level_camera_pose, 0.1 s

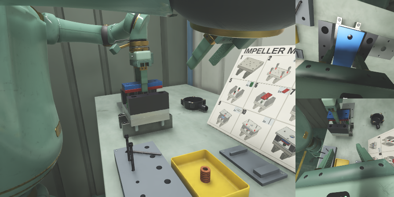R 128 39 418, -42 71 57, 81 0 58, 70. L -30 130 614, 0 100 0, -31 0 95, 56. Base. Camera 287, -2 27 96, 100 7 0
R532510355458571557581500558070 L492533404500600500469500595056 B500500500

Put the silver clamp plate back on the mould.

R532510355459571557581500558070 L492533404500600500469500595046
